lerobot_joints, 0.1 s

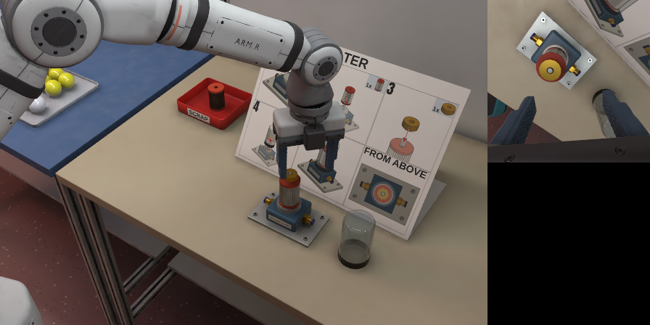R joints 49 42 77 0 61 104, 481 -480 164, 0 0 -100, 45 -89 0, 74. Torso joints 544. Base. Camera -204 -594 799, 71 24 -67, 29 -96 -3
{"j1.pos": 48.8, "j2.pos": 42.2, "j3.pos": 77.0, "j4.pos": 0.1, "j5.pos": 60.5, "j6.pos": 104.1, "grip.pos": 67, "t1.pos": 544.3, "forward.pos": 0.0, "left.pos": 0.0, "turn_left.pos": 0.0}

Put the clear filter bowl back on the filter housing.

{"j1.pos": 51.5, "j2.pos": 43.8, "j3.pos": 74.3, "j4.pos": 0.2, "j5.pos": 61.8, "j6.pos": 75.3, "grip.pos": 67, "t1.pos": 544.3, "forward.pos": 0.0, "left.pos": 0.0, "turn_left.pos": 0.0}
